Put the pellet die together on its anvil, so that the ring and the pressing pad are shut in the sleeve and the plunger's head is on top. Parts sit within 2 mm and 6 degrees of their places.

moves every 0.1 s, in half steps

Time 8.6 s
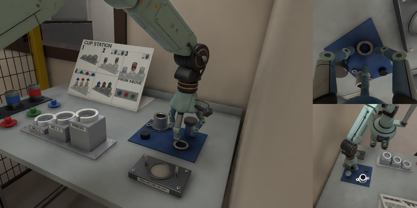C523 R524584390500600500400500492052t500464645i529516645m471516645e467477342

R500534500t500496502i506503502m494504502
R503536499i507504502m493504502
R503532499t500493501
R500526500
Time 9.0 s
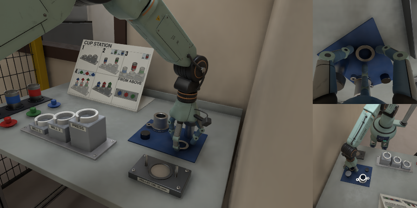C523 R524591390500600500400500492062t500461647i534519647m466519647e468481343

R500516500
R500506500
hold
hold
R500504500
R501506498
Ri501501500
Rm499500500
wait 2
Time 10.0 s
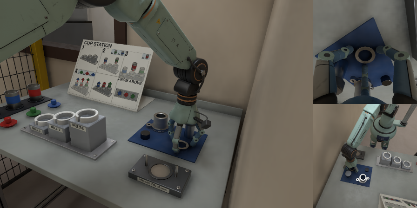C523 R524592390500600500400500492063t500460646i534520646m466520646e469482344

Rt500505500i497498500m504498500
hold
hold
R500506500t500504500m504498500
